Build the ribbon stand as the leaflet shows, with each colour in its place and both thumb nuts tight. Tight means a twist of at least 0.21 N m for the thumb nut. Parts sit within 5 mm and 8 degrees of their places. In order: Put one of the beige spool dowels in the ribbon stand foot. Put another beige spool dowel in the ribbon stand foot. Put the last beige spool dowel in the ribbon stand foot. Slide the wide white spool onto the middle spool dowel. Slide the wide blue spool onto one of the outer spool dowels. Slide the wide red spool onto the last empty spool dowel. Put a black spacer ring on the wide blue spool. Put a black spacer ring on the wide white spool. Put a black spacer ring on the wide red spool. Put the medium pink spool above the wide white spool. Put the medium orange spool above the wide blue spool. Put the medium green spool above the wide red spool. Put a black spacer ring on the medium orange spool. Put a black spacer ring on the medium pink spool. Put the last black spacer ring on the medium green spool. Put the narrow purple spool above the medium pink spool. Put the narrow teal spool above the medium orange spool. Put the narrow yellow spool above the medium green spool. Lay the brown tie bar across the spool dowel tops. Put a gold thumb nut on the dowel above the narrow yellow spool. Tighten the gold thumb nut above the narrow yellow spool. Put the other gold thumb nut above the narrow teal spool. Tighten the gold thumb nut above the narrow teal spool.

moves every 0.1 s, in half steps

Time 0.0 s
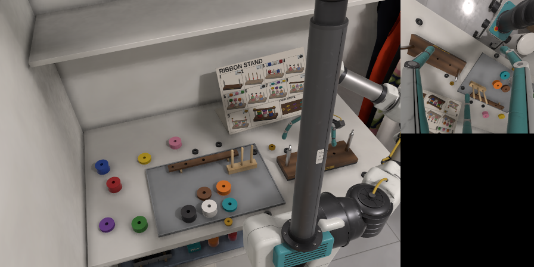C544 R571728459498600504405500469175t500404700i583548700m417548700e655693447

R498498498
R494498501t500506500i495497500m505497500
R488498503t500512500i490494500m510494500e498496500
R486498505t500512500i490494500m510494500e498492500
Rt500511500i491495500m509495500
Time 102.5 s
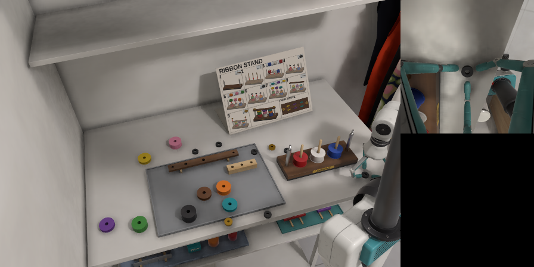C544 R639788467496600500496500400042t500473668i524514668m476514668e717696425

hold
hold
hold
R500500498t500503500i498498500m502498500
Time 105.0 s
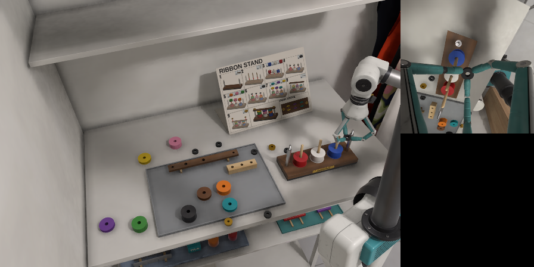C544 R616751482496600499512499401022t500483666i515509667m485509667e700696456

R450492529
R471498516502498500500
R486502505
hold
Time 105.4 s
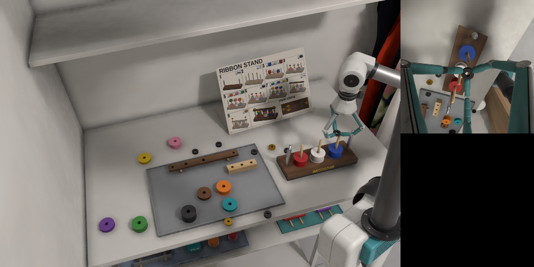C544 R609751487496600499513499401022t500483666i515509667m485509667e694696463

R499502498
hold
hold
hold
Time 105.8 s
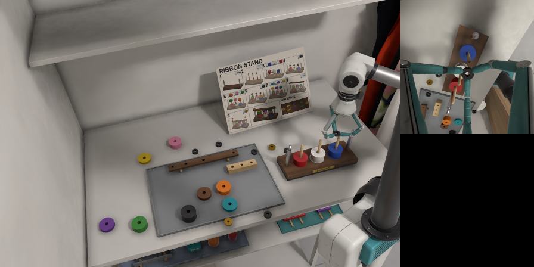C544 R609751487496600499513500401022t500483666i515509667m485509667e694696463

R499498496
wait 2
R501498496
hold
Ri492497497m507497497
R499498496
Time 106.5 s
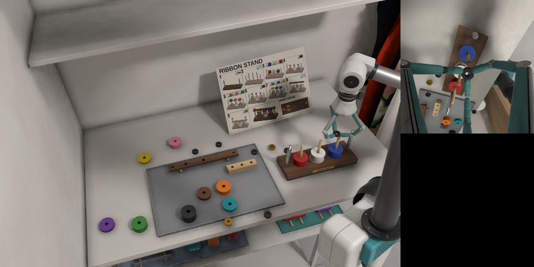C544 R610752487496600499513500401022t500483666i515509667m485509667e695696462

hold
hold
R508498502
R517498506
R523500508
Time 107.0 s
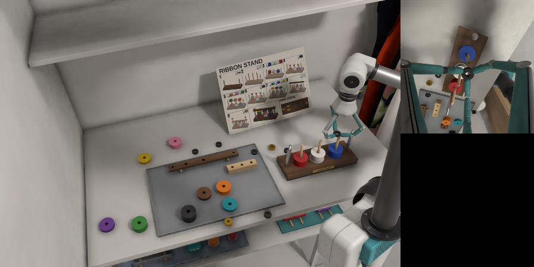C544 R611752487496600499513500401022t500484666i515510667m485509667e695696462

R521504505
R516510504
R510514502
R506518501
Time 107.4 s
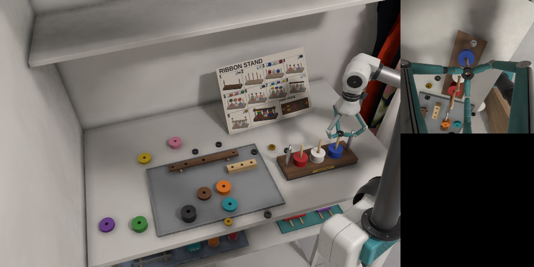C544 R613753488496600499513500401022t500484666i515510667m485509667e697696459

R502520499
R500518498
R499516496
R499510498
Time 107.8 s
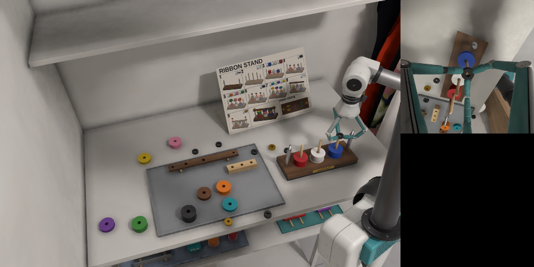C544 R614757489496600499513500401022t500484666i515510667m485509667e698697459

hold
hold
hold
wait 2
Rt500504498i492495496m508497496
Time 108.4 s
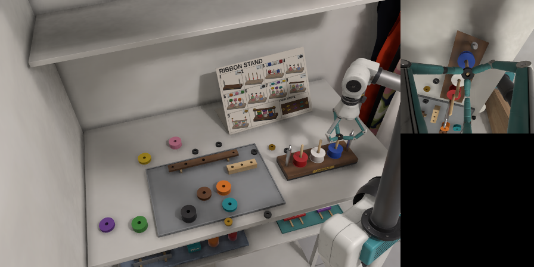C544 R614758489496600499513500401022t500483666i515510667m485509667e698697459

R499496498
hold
hold
R498514500
R498536501
